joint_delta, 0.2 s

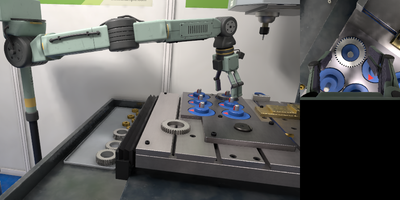R joints 12 101 -93 46 -79 81 0, 946 161 891, 20 14 -97, 55 -84 -1, 89. Torso joints 604. Base. Camera 774 -747 1111, -14 95 -29, 99 16 4

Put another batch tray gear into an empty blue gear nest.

R560523513623509501558500
